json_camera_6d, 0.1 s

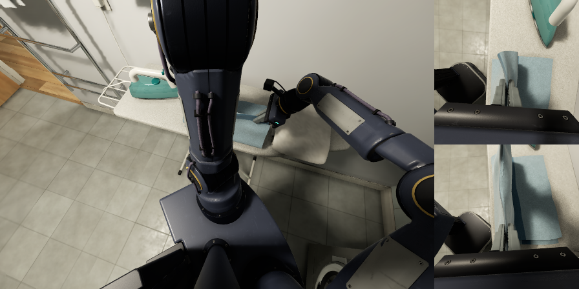R 147 -94 645, -46 21 86, 31 -87 38, 5. L -79 -163 681, -23 31 92, 32 -87 37, 5. Camera 1584, 0 -44 -90
{"right": {"position": [0.147, -0.094, 0.645], "rotation": [-0.831, -0.440, -0.340, 0.309, -0.874, 0.376], "gripper": 0.005}, "left": {"position": [-0.079, -0.163, 0.681], "rotation": [-0.921, -0.378, -0.097, 0.318, -0.871, 0.374], "gripper": 0.005}}

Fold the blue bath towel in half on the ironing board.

{"right": {"position": [0.152, -0.093, 0.674], "rotation": [-0.835, -0.427, -0.346, 0.324, -0.891, 0.319], "gripper": 0.000}, "left": {"position": [-0.075, -0.166, 0.711], "rotation": [-0.919, -0.382, -0.099, 0.336, -0.889, 0.312], "gripper": 0.000}}
